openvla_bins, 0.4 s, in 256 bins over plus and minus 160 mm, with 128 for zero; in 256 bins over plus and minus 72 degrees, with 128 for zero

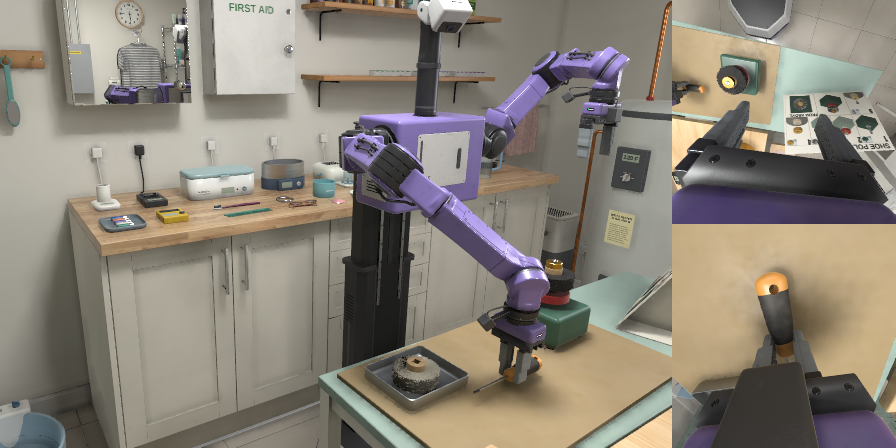R 370 310 1127, -3 96 29, 57 25 -78, 28. L 661 -185 1377, -2 96 29, 82 -15 55, 92. Base. Camera 657, 2 -96 -29

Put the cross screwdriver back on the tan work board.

128 132 130 128 128 128 0 128 128 128 128 128 128 250 128 128 128
